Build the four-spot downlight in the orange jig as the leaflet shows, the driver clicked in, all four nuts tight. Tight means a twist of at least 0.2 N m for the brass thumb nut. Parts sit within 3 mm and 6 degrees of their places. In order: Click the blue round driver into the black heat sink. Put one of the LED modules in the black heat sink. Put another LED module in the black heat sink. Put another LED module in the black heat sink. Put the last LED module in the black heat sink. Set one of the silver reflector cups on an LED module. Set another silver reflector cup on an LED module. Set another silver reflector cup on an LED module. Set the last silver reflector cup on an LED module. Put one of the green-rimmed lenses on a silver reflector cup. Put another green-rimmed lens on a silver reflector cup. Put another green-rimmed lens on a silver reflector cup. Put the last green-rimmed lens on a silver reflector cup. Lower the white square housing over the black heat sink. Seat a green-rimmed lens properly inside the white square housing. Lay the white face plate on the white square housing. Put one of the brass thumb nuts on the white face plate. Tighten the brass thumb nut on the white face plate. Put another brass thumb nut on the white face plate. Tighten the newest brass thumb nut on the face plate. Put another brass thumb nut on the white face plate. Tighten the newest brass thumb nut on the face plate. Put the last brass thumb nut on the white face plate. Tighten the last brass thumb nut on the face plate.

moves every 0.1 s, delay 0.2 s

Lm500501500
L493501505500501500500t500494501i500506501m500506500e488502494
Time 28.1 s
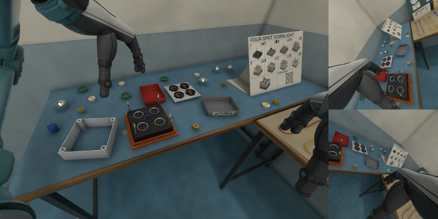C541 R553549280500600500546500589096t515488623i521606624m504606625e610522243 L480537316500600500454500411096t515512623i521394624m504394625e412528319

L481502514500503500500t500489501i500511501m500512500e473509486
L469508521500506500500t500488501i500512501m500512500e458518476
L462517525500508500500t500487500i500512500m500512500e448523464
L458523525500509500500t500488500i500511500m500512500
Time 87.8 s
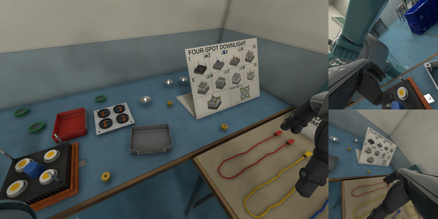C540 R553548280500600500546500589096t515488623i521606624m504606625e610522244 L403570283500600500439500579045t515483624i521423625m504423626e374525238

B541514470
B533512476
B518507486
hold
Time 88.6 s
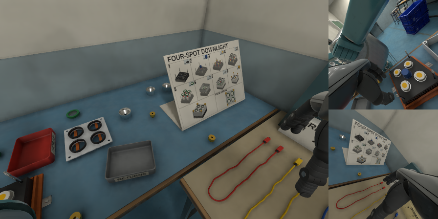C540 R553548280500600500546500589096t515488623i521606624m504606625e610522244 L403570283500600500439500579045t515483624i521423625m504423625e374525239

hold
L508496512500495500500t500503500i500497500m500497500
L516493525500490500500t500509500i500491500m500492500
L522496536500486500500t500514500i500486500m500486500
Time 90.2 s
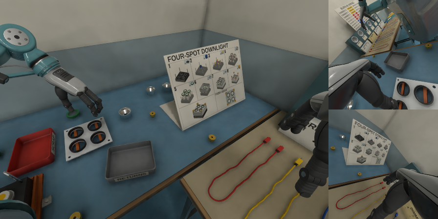C541 R553549280500600500546500589096t515488623i521606624m504606625e610522243 L436576335500600499401500513074t515498624i521409625m504408625e376531280

L526508543501480500500
L526508543501480500500
L527508543501481500500
L528509543501481501500
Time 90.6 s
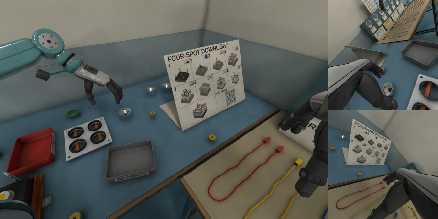C541 R553549280500600500546500589096t515488623i521606624m504606625e610522243 L449580355501600499402500481074t515498625i521409625m504408625e384544297

L527509544502480501500
L526510544502480501500e529513526
L526509544501480500500
L526510543501481500500
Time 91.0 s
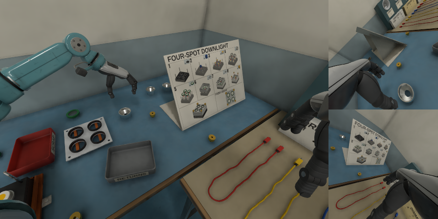C541 R553549280500600500546500589096t515488623i521606624m504606625e610522243 L460584373500600499411500455074t515498625i521409625m504408625e396552309

L526512542501481501500
L526513542502480501500
L527512542502480501500
L525512540502482501500
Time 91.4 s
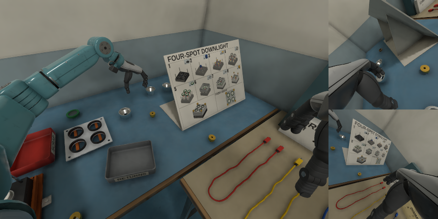C541 R553549279500600500546500589096t515488623i521606624m504606625e610522243 L470588389501600498425499434074t515498625i521409625m504408625e408555317

L523511537501484500500
L516512528501487500500
L510511519502491501500
L504509510
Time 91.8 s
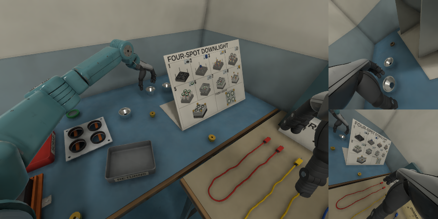C541 R553549279500600500546500589096t515488623i521606624m504606625e610522243 L480593405501600499443500418074t515498625i521409625m504408625e426556325

L501506504
hold
L500501500
L500500500500500500500
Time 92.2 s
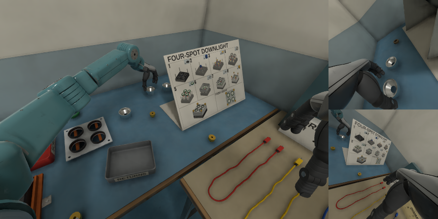C541 R553549280500600500546500589096t515488623i521606624m504606625e610522243 L482596408500600500448500415074t515498625i521409625m504408625e433557326

hold
L500500500
L500503500
L500508500
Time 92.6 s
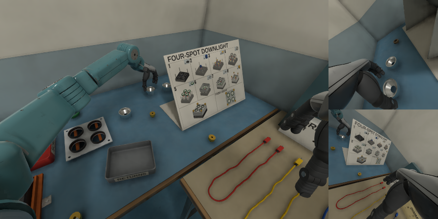C541 R553549280500600500546500589096t515488623i521606624m504606625e610522243 L482596408500600500448500415074t515498625i521409625m504408625e433557326

L500512500
L500513500
L500511500t500495500i500506500m500505500
L500507500t500489500i500512500m500511500
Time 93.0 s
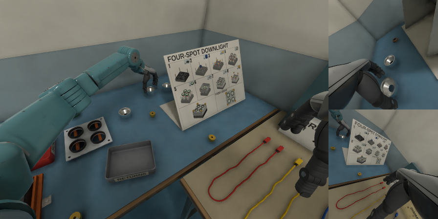C541 R553549280500600500546500589096t515488623i521606624m504606625e610522243 L482600408500600500448500415074t515498625i521409625m504408625e433558326

L500504501t500489500i500512500m500512500
Lt500489500i500506500m500511500
Lt500497500i500505500m500505500
L501500500t500498500m500503500
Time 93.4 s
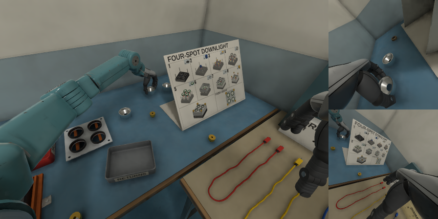C541 R553549280500600500546500589096t515488623i521606624m504606625e610522243 L482603409500600500448500415051t515486625i521421625m504421626e434560326

Li500502500
Lt500493499i500503499m500502499
Lt501488498i500506499m500503498
L499498500m500503499
L497486498t500488498i499508499m500506499e492492500
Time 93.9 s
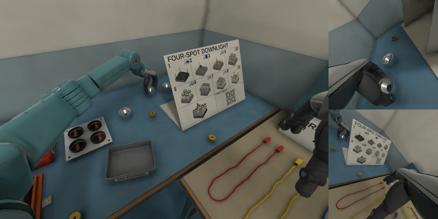C541 R553549280500600500546500589096t515488623i521606624m504606625e610522243 L482603409500600500448500415048t515486625i521423625m504422626e434560326

L492473495500499500500t500489499
L484464490500498500500
L478461486500498500500m501506499
L475461483499498500500
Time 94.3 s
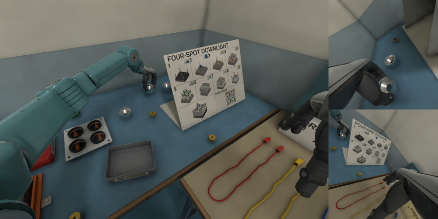C541 R553548279500600500546500589096t515488623i521606624m504606625e610521243 L481597407500600500448500414046t515484624i521423625m504423625e431557326

L474462482499498500500
L472463482500498500500
L471465481500498500500
L473470481499498500500
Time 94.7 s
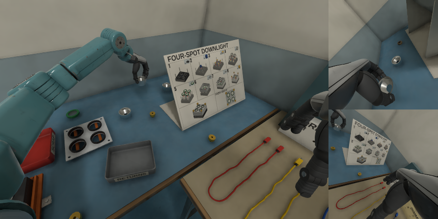C541 R553548279500600500546500589096t515488623i521606624m504606625e610522243 L471581401500600501451501413046t515485624i521424625m504423625e419552323

L477477483
L483488488499499500500
L489498493
hold
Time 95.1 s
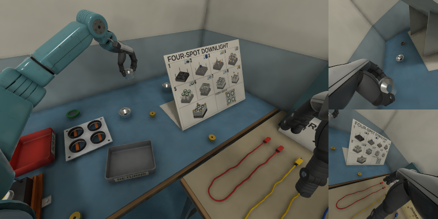C541 R553548279500600500546500589096t515488623i521606624m504606625e610522243 L460568393500600501453501412046t515485624i521424625m504423625e408548319

hold
hold
B496498504
B484494515
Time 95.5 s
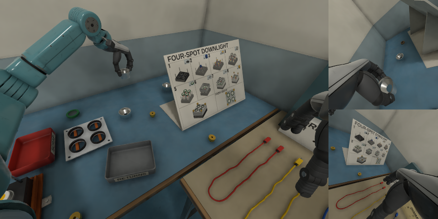C541 R553548279500600500546500589096t515488623i521606624m504606625e610522243 L457568391500600500454500411046t515485624i521424625m504423625e406548317

L499499498 B470489529
B459484539
L499498498 B454482543
B457484540
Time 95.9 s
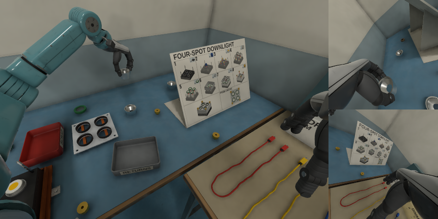C541 R553549279500600500546500589096t515488623i521606624m504606625e610521243 L457568391500600500454500411046t515485624i521424625m504423625e405548316

B467488531
B482493518
B496493508
B502484509
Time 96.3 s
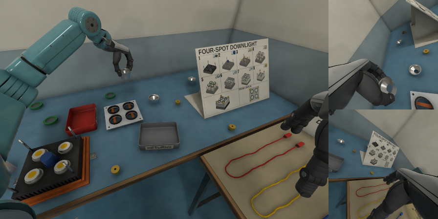C540 R553548280500600500546500589096t515488623i521606624m504606625e611522244 L457567391500600500454500411046t515485624i521424625m504423625e406548318

B503469518
B501456526
B500451529
B500454527
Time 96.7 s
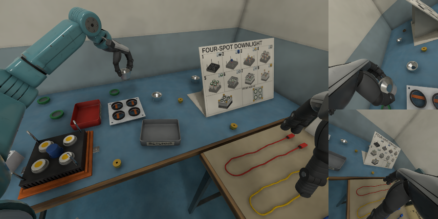C541 R553548279500600500546500589096t515488623i521606624m504606625e611521243 L457568391500600500454500411046t515485624i521424625m504423625e406548316

B501464522
B500480513
hold
hold
